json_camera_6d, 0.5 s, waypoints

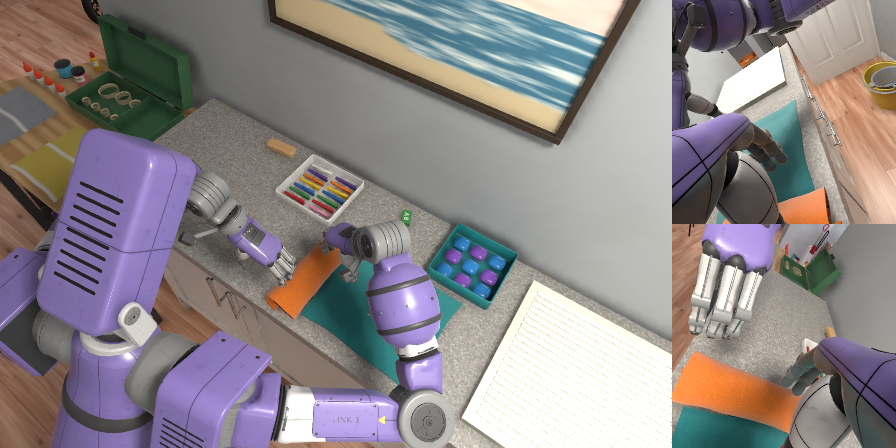R 8 84 976, 0 59 81, -61 -65 46, 75, tips 15 1 125, 21 92 125, 4 91 125, -12 92 122. L -153 104 959, -1 58 81, -92 -33 22, 75, tips 15 -1 124, 21 -92 126, 4 -91 126, -12 -92 122. Base. Camera 1013, 1 -58 -81
{"right": {"position": [0.008, 0.084, 0.976], "rotation": [-0.796, 0.488, -0.358, -0.605, -0.646, 0.465], "gripper": 0.075, "thumb": [0.015, 0.001, 0.125], "index": [0.021, 0.092, 0.125], "middle": [0.004, 0.091, 0.125], "ring": [-0.012, 0.092, 0.122]}, "left": {"position": [-0.153, 0.104, 0.959], "rotation": [-0.397, 0.746, -0.535, -0.918, -0.327, 0.225], "gripper": 0.075, "thumb": [0.015, -0.001, 0.124], "index": [0.021, -0.092, 0.126], "middle": [0.004, -0.091, 0.126], "ring": [-0.012, -0.092, 0.122]}, "base": [0.000, 0.000, 0.000]}

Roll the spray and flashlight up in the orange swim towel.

{"done": true}
